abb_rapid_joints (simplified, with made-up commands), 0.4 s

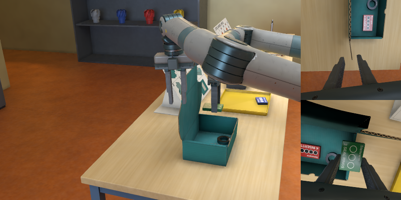R joints 94 28 -86 112 -85 95 -97, 532 -85 909, -1 -1 -100, 2 -100 1, 56. L joints 117 35 -102 91 114 -95 -27, 611 203 1047, -5 0 -100, -99 -13 5, 35. Torso joints 597. Base. Camera 282 1271 1511, 35 -86 -38, -93 -35 -5
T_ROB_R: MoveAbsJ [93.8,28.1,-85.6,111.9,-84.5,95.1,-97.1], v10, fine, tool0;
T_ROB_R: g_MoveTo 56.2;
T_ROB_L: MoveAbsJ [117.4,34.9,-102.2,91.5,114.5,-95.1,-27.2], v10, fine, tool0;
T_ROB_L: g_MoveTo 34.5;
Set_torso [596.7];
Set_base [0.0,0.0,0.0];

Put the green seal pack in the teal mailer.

T_ROB_R: MoveAbsJ [91.5,19.1,-87.0,105.5,-88.1,93.1,-93.4], v200, fine, tool0;
T_ROB_R: g_MoveTo 48.5;
Set_base [0.0,0.1,0.0];
